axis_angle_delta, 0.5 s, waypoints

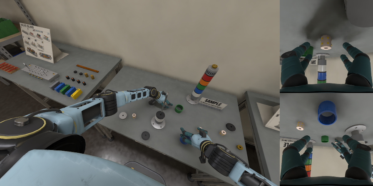R 419 -148 112, 62 29 -73, -42 91 0, 80, tips 18 -48 131, 19 48 131, -19 48 131, -19 -48 131. L 632 32 37, 44 -53 -73, 77 64 0, 81, tips 18 49 131, 19 -48 131, -19 -48 131, -19 48 131. Base. Camera 123 30 709, 57 26 -78, 41 -91 0

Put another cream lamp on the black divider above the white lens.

right position: 0.1 0.1 0.0; rotation: -0.31 0.07 0.95 0.4; gripper: 8.0; thumb: 0.0 0.0 0.0; index: 0.0 0.0 0.0; middle: 0.0 0.0 0.0; ring: 0.0 0.0 0.0
left position: 0.0 0.0 -0.6; rotation: 0.69 -0.06 0.72 0.4; gripper: 7.5; thumb: 0.0 -0.4 0.0; index: 0.0 0.5 0.0; middle: 0.0 0.5 0.0; ring: 0.0 -0.6 0.0
base: 0.0 0.0 0.0
